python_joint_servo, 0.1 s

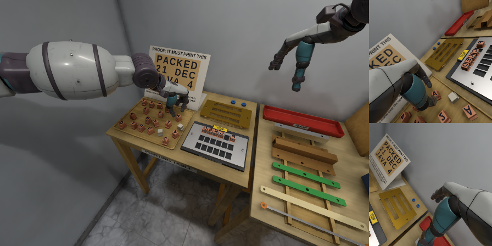R joints 88 65 -28 119 -115 94 -142, 684 -369 257, 0 0 -100, 100 0 0, 119, tips 21 -14 152, 30 130 154, 6 130 155. L joints 127 40 -103 107 76 -44 24, 739 1 62, 0 0 -100, -64 77 0, 15, tips 21 -34 153, 23 -83 155, 9 -55 93. Torso joints 342. Base. Head -3 46. Camera 243 -4 493, 70 -3 -72, -5 -100 0
right.servo_j([1.529, 1.127, -0.487, 2.077, -2.012, 1.647, -2.478])
right.gripper.move(0.119)
right.move_thumb(0.021, -0.014, 0.152)
right.move_index(0.030, 0.130, 0.154)
right.move_middle(0.006, 0.130, 0.155)
left.servo_j([2.222, 0.691, -1.795, 1.868, 1.319, -0.773, 0.418])
left.gripper.move(0.015)
left.move_thumb(0.021, -0.034, 0.153)
left.move_index(0.023, -0.083, 0.155)
left.move_middle(0.009, -0.055, 0.093)
torso.move(0.342)
base.move(0.000, 0.000, 0.000)
head.move(-0.050, 0.800)

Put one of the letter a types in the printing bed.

right.move_thumb(0.021, -0.013, 0.152)
left.servo_j([2.220, 0.689, -1.794, 1.871, 1.317, -0.779, 0.432])
left.move_thumb(0.022, -0.034, 0.153)
